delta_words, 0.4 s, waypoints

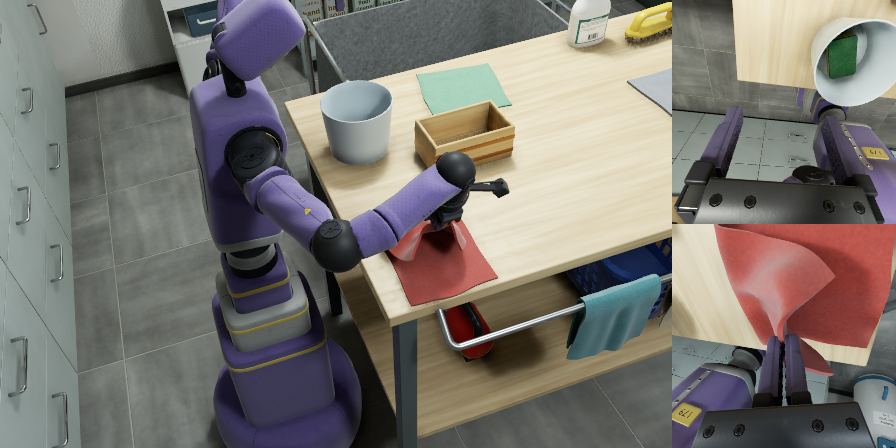R 112 861 862, -10 94 32, 29 34 -90, 3. L -62 669 1386, 0 100 0, 31 0 -95, 68. Camera 979, -6 70 71, 100 9 0

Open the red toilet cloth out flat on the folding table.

R right 15 down 42 near 47 tipaway 6 cw 1 tipleft 2 close 3
